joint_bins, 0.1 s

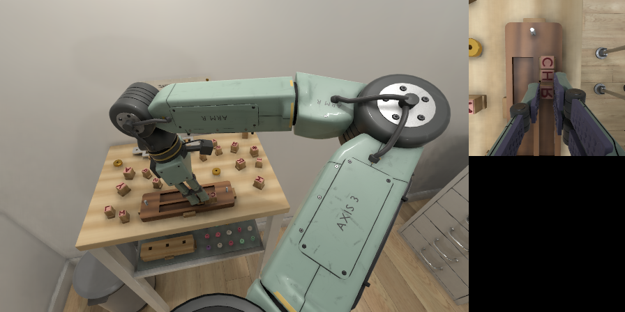R joints 58 115 -77 129 -67 99 162, 564 13 57, 0 -27 -96, -100 -1 0, 15. Torso joints 579. Base. Camera 237 -16 474, 72 -14 -68, -19 -98 0

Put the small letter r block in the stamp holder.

128 128 128 129 128 128 128 25 128 128 128 128
